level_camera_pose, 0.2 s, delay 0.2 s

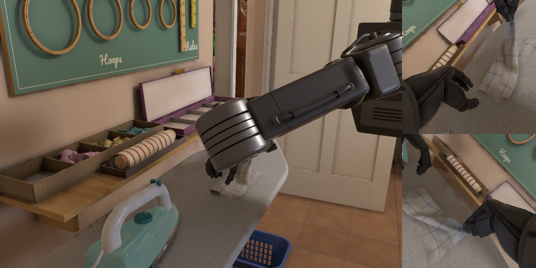R 170 382 1085, -25 97 5, -95 -25 18, 0, tips 12 38 104, 15 43 106, 2 39 105, -11 39 102, -23 40 91. L 61 413 897, -12 98 17, 56 21 -80, 26, tips 12 -20 104, 18 -59 105, 3 -58 105, -11 -59 102, -23 -61 92. Base. Camera 1366, 0 30 95, 100 0 0
R542595521475597505405475518000t500500500i500500500m500500500r500500500l500500500 L515603474488598517556521420026t500500500i500500500m500500500r500500500l500500500 B500500500

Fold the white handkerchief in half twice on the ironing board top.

R541594522474597504405474517000t503522489i501486494m502494496r500501500l501500500 Li500501500
